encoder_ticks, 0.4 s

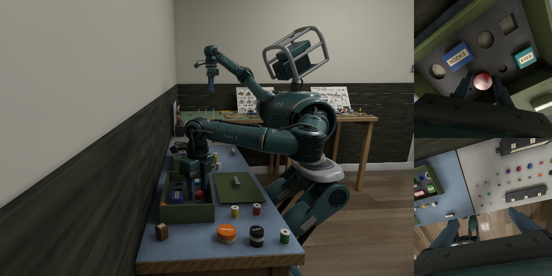R joints 151 55 -116 90 -57 115 -146, 381 -335 319, 0 0 -100, 0 -100 0, 110. L joints 89 63 -85 89 89 -94 -19, 486 381 37, 0 0 -100, -71 -71 0, 46. Torso joints 250. Base. Camera 506 1070 400, -7 -96 -26, -100 7 0
3760,2674,728,3069,1404,3360,392,110,3060,2764,1081,3063,3066,979,1833,46,250,0,0,2048

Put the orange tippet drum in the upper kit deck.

3761,2673,729,3070,1404,3360,394,110,3101,2779,1110,3051,3082,914,1809,46,250,0,0,2048
